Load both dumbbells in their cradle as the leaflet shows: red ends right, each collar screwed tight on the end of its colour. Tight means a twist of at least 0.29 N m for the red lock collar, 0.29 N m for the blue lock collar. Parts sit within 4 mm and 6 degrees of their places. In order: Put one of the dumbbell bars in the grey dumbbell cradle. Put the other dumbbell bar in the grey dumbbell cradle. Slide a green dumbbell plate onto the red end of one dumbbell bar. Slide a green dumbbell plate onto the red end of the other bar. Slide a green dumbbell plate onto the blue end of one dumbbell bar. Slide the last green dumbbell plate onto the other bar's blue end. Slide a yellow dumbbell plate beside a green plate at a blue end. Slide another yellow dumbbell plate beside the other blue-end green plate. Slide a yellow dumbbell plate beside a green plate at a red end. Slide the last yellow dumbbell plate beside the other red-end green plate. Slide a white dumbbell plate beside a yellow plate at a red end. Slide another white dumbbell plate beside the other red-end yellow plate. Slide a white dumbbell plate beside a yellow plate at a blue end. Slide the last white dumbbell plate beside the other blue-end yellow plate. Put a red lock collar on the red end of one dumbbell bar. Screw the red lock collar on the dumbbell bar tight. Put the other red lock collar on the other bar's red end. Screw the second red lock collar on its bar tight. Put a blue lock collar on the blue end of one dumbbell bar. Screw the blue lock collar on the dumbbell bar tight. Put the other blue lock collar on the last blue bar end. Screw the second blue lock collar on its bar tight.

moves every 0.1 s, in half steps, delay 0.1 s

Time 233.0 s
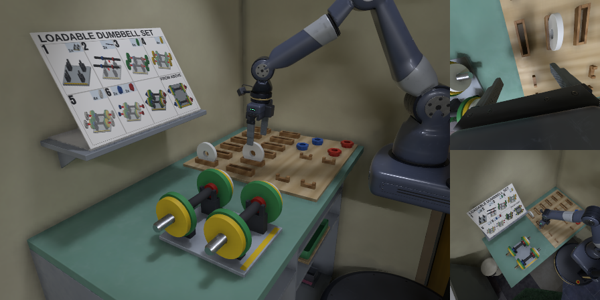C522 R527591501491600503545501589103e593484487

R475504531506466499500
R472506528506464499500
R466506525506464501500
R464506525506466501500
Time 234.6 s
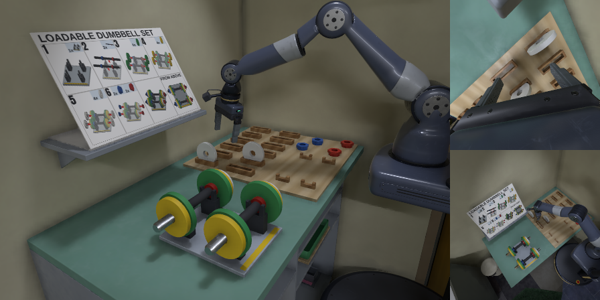C522 R499594522485598511443483580103e576502496

R460508524508466501500
R461512520506470499500
R461516516504476499500
R464520513504482501500
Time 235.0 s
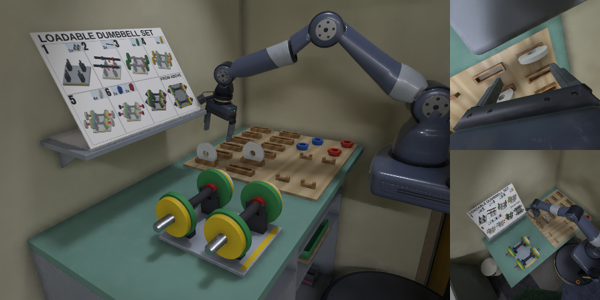C522 R492595527483598512425479563103e572508498

R468526509504488501500
R471530506
R473532504
R477530503
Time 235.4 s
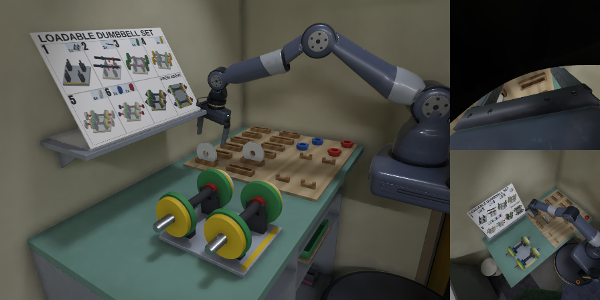C522 R486600528482597513419478555103e568516500

R479524503
R484516502
R488512502
hold
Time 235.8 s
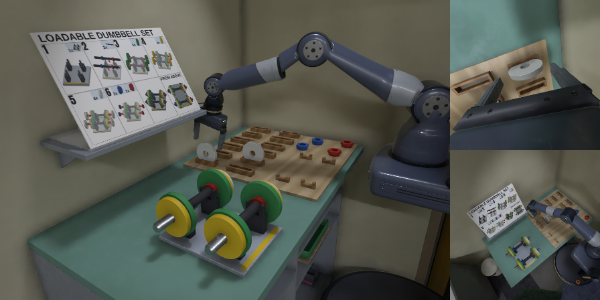C522 R483605529482597513420478555103e565521500

hold
R491502503
hold
hold
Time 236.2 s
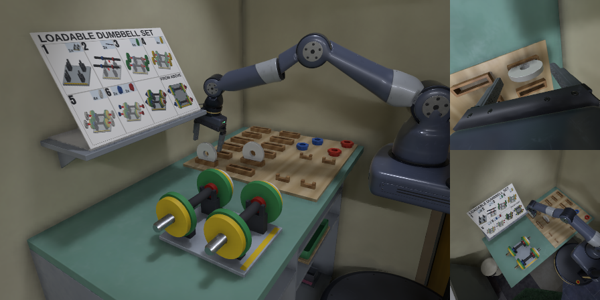C522 R483605529481597513420477555103e565522500

R494506501
R491510503
R491514503500498500500
R489518504
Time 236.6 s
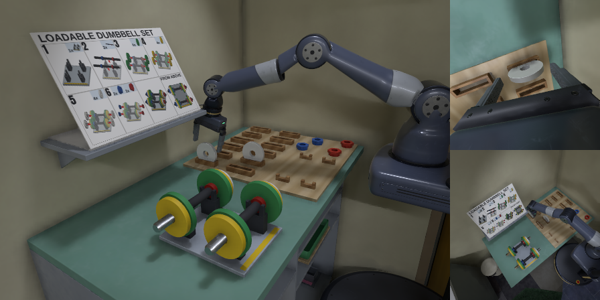C522 R482606529481597513420477555103e565522500

R489524504
R487528504
R487528504
R487526506
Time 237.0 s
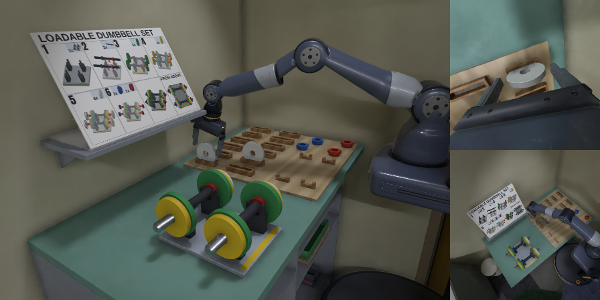C522 R481611529481597513419477554103e564526500

R489528506
R489526506
R489524504
R489520504
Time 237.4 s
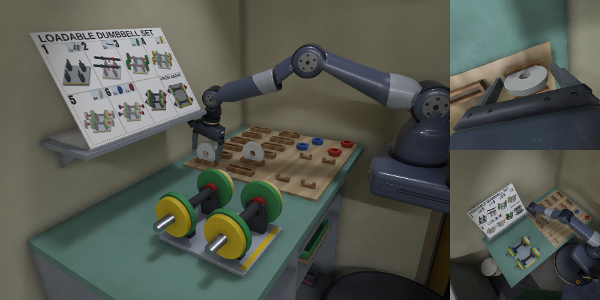C522 R481616530481597513419477554103e563530501

R489514504
R490510502
R491508503
hold
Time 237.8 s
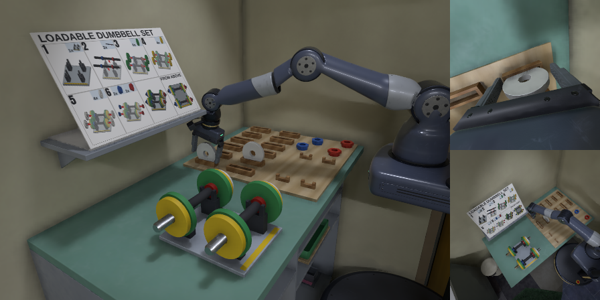C522 R480618530481597513419477554103e562532501

R491504503500500500460
R492504501500500500460
R494504501500500500460
R489500506500500502460
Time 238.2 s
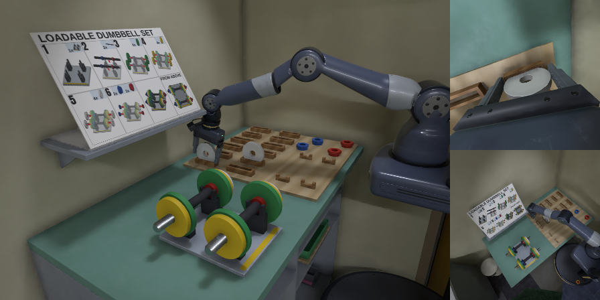C522 R480618530482597512419478554093e562532501

R491506503500500500460
R491504503502500500490
R491504503502500500490
R491504503500500500490
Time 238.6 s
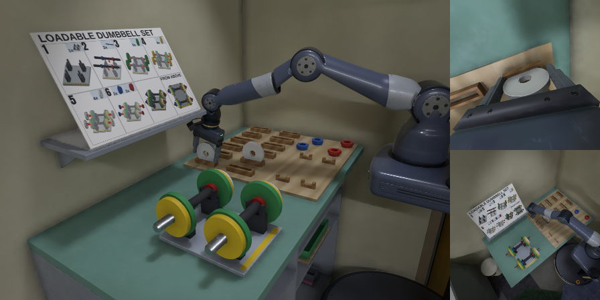C522 R480618530481597512419478554089e562532501

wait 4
R491502503
R491498503
R491494503
R491488503
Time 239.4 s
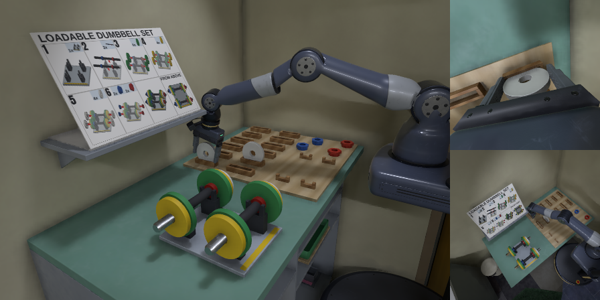C522 R480618530482598512419478554089e562532501

R491482503
R494480501
R498474498
R503470494
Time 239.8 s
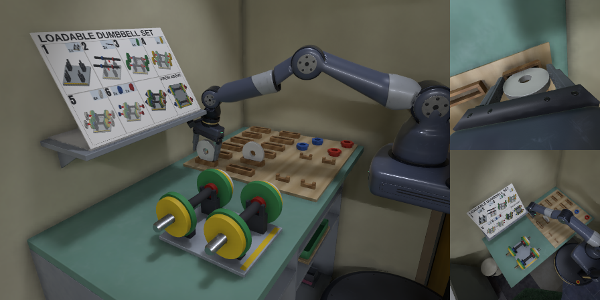C522 R480615530481597512419478554089e562530501

R507470491
R516474488
R525472483
R532470478
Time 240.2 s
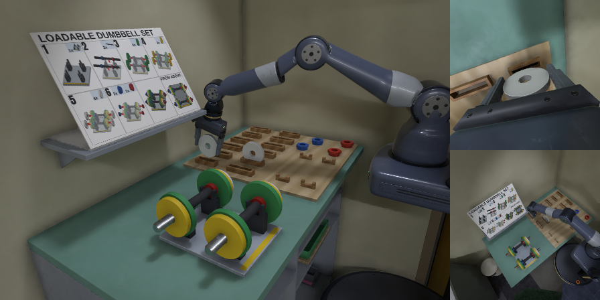C522 R483610528481597512419477554089e565522500

R541468472
R547466469498500498500
R550462465
R552460465
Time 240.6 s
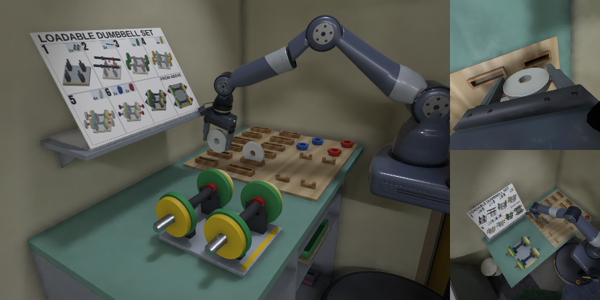C522 R493602522481597512419478554089e572508496

R554458464499502496500
R554454464497502495500
R554456464
R554456464498500498500
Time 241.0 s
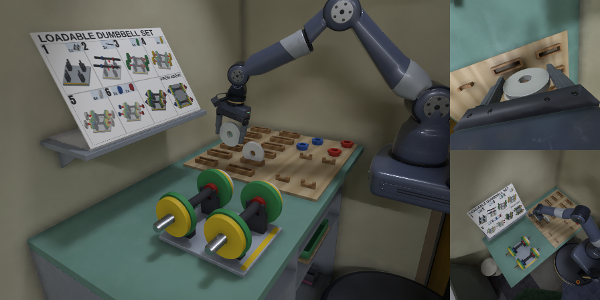C522 R505593513483598511419480555089e581495491

R552460465499500496500
R547462469
R543468472498500498500
R536472475
